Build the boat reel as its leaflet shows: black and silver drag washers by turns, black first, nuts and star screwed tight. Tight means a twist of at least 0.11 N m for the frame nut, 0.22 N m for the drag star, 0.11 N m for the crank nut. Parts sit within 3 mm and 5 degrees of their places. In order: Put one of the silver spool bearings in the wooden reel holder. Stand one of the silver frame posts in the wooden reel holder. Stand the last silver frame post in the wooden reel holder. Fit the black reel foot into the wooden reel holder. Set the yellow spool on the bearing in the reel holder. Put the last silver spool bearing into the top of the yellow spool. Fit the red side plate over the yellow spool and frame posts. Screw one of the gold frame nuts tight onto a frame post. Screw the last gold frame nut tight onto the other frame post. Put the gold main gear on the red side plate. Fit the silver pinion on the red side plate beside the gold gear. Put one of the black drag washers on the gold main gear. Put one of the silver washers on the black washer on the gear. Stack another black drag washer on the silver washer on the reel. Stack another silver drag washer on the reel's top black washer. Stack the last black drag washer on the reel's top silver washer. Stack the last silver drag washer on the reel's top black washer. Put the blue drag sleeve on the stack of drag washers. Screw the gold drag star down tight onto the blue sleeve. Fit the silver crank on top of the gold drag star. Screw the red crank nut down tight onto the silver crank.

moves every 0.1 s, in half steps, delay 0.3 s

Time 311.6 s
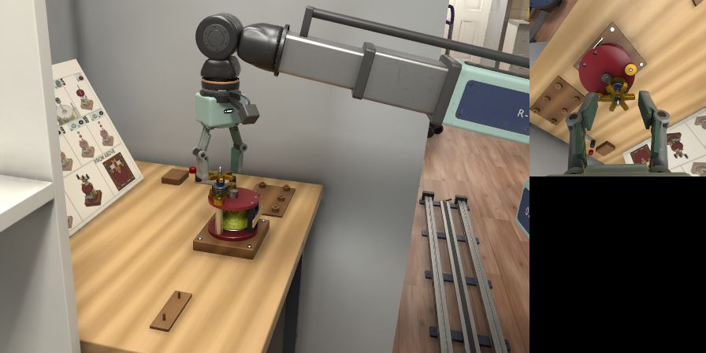C522 R485587473501600499420500440057e509534471

R500500500500548500493
R500500500500594500504
R500500500500628500500
R500500500500640500500
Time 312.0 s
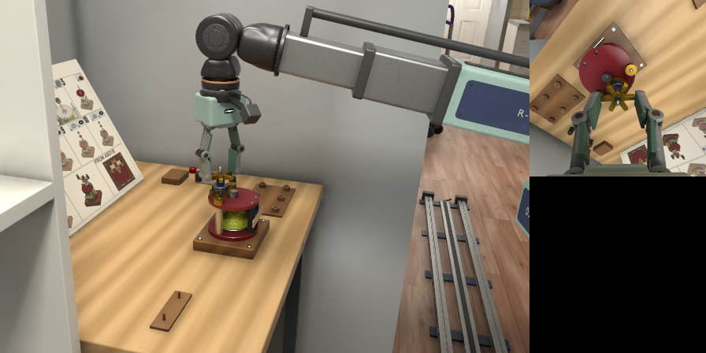C522 R485587473500600499420500440047e509534471

R500500498500642500500
R500500498500642500500
R500500498500642500500
R500500498500642500500
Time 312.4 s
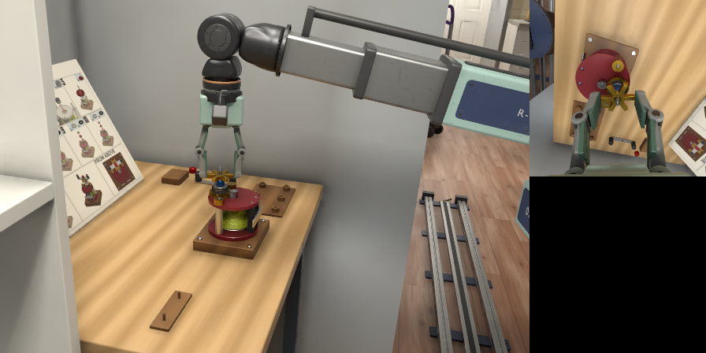C522 R485587474500600499400500502047e510534471

R500500498500642500500
R500500498500642500500
R498500498500644500500
R498500498500644500500
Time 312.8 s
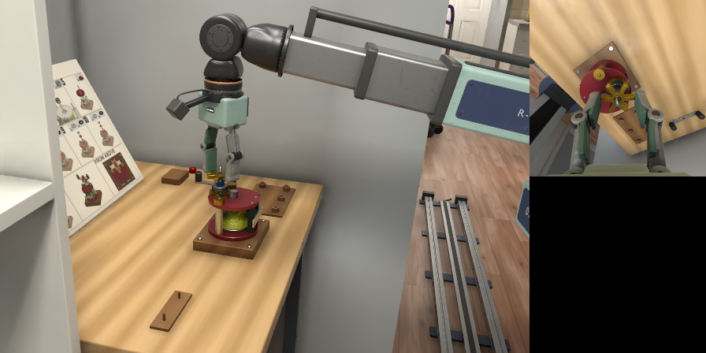C522 R486587474499600500437500578047e511534470

R498500498500642500500
R498500498500642500500
R498500498500642500500
R498500498500644500500
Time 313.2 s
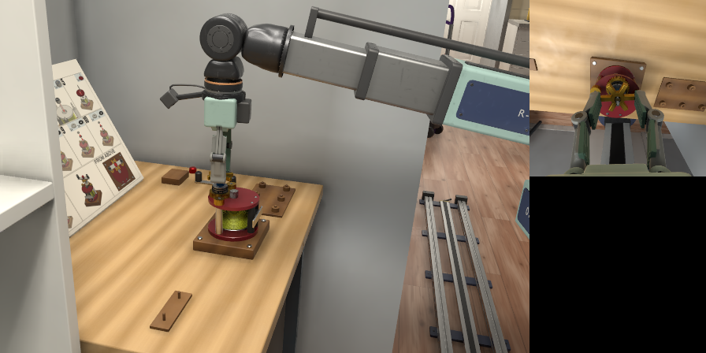C522 R486587473499600501520499598047e511534469

R498500498500644500500
R498500500500642500500
R498500500500642500500
R498500500500642500500
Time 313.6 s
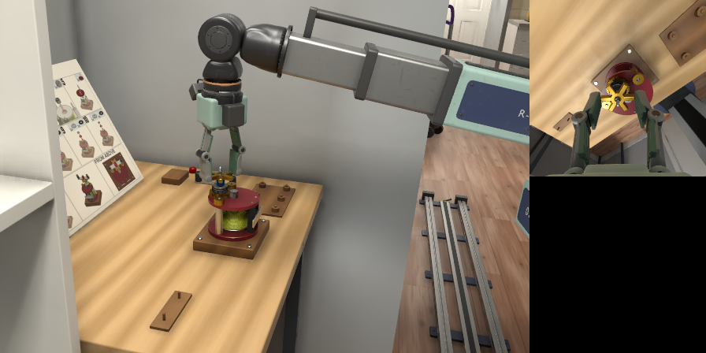C522 R486587472500600501588499548047e510534469

R498500500500644500500
R500502500500644500500
R500500500500642500500
R500500500500634500500
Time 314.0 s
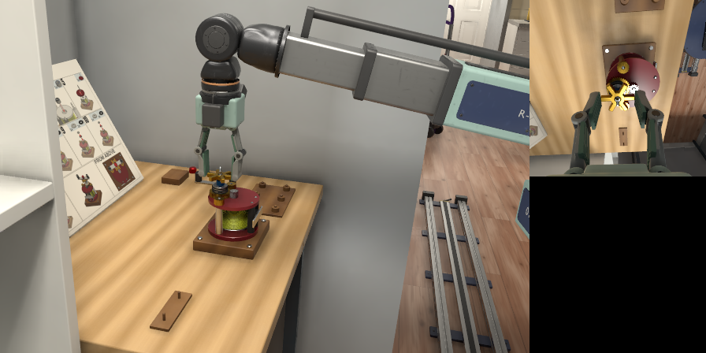C522 R485587472501600501593499464047e509534469

R500500500500594500500
R500500500500548500500
hold
hold
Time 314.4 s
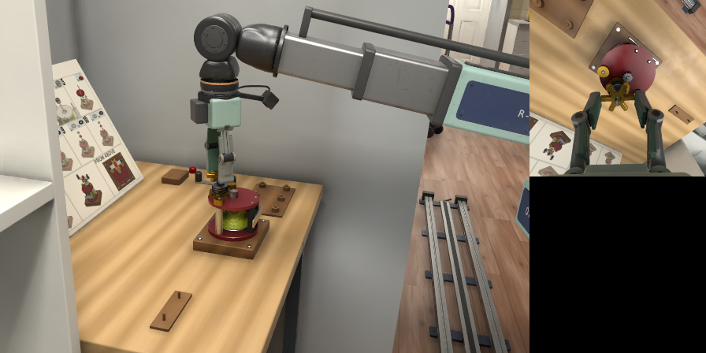C522 R485587473501600500533499406047e509534469

hold
hold
R500500498500500500515
R500500498500500500510
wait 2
